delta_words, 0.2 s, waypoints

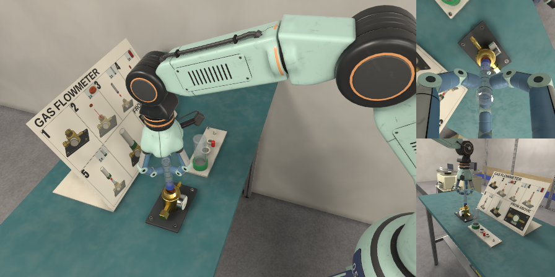R -95 556 471, 1 100 2, 5 2 -100, 15, tips 0 -17 132, 13 7 132, -13 7 132. Camera 704, 0 69 72, 100 0 0

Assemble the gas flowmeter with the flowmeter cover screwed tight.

R right 1 down 4 close 15t500505497i494497496m505497497
